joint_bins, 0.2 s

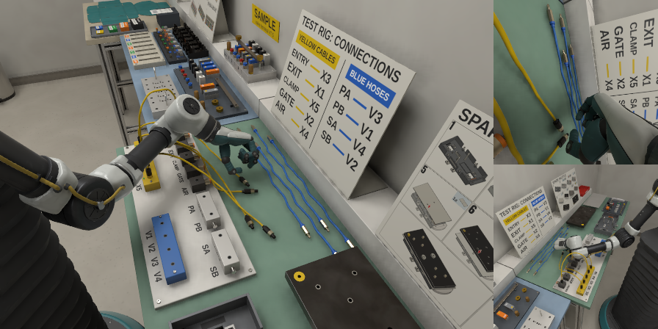R joints 18 8 73 -41 -75 24, 470 -433 891, -33 -51 -80, 84 -54 0, 9, tips 17 30 106, 18 64 108, 6 44 74, -10 40 66, -21 39 59. Torso joints 446. Base. Camera -166 -668 1480, 72 27 -64, 35 -94 0

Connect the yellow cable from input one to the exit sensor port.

128 128 128 128 128 128 24 128 128 128 128 128 128 128 128 128 128 128 128 128 128 128 128 128 128 128
